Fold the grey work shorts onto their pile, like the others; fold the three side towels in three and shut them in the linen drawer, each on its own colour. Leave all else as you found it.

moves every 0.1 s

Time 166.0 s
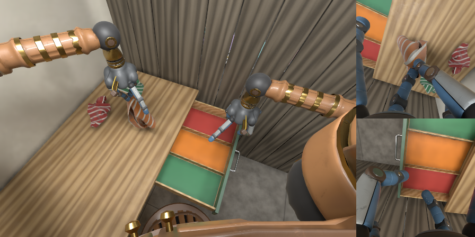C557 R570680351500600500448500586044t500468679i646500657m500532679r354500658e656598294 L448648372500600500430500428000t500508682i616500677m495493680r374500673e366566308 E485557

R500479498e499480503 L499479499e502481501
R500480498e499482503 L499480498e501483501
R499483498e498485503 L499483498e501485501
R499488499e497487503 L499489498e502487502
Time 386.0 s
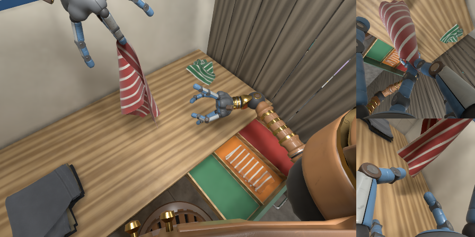C557 R521668370401514496496500600059t500461679i646500658m500540679r357500660e626650275 L459575368528594521440500580000t500509681i616500677m500493682r385500677e358524290 E485557

R499499498e480516495
Re478517495
Re477516496
R499499499500500500500e476515497 L499499498
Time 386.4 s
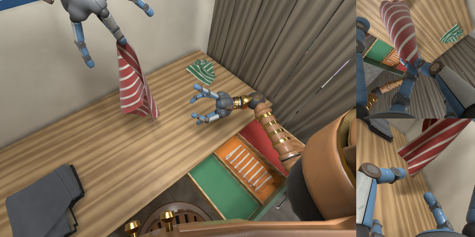C557 R521668370401514496496500600059t500461679i646500658m500540679r357500660e616657271 L459575368528594521440500580000t500509681i616500677m500493682r385500677e358524290 E485557

Re476514498
Re476514499
Re476513499
Re475512500
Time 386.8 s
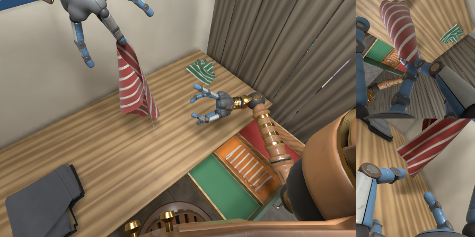C557 R521668370401514496496500600059t500461679i646500658m500540679r357500660e605664269 L459575367528594521440500580000t500509681i616500677m500493682r385500677e358524290 E485557

Re475510501
Re476509502
Re477509503
Re477508503
